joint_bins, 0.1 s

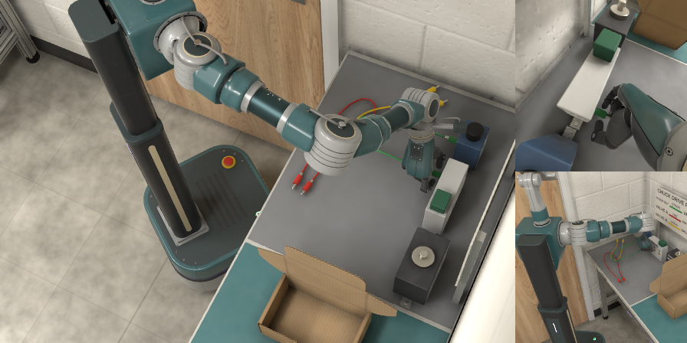R joints 79 65 -112 83 -114 77 1, 487 -499 39, 41 -13 -90, -78 -56 -28, 15, tips 17 27 106, 17 68 107, 7 44 68, -10 42 60, -22 40 53. Torso joints 747. Base. Camera -146 -1154 1845, 13 44 -89, 88 -46 -10

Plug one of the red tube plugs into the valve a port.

129 129 128 130 128 129 128 40 128 128 128 128 128 128 128 127 129 128 128 130 128 128 129 128 128 128 128
